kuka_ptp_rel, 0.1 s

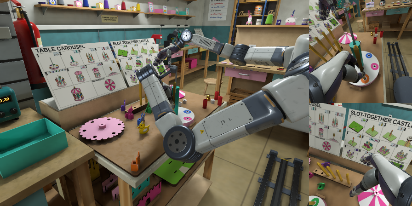R joints 81 26 -55 51 74 -64 27, 782 -176 242, 0 47 -88, 100 0 0, 96, tips 15 -12 123, 21 106 124, 4 106 125, -13 107 122, -28 104 102. L joints 47 24 -31 88 81 -90 -9, 534 70 124, -39 -24 -89, -52 86 -1, 0, tips 15 -36 124, 16 -56 126, 6 -45 63, -10 -42 56, -22 -42 51. Torso joints 655. Base. Camera 106 754 471, 57 -72 -39, -78 -62 0

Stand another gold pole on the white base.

; hold
